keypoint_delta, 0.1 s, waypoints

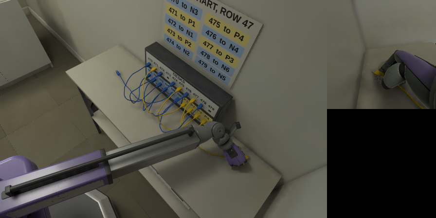R 416 860 332, 61 76 20, 31 0 -95, 0, tips 17 36 121, 16 60 122, 7 32 78, -8 29 71, -16 30 61. Base. Camera 873, 4 82 56, 100 -5 0

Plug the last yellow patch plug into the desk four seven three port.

R500498502497501502500501494t501520492i503481494m500499496r500499496l500500499 B500499500
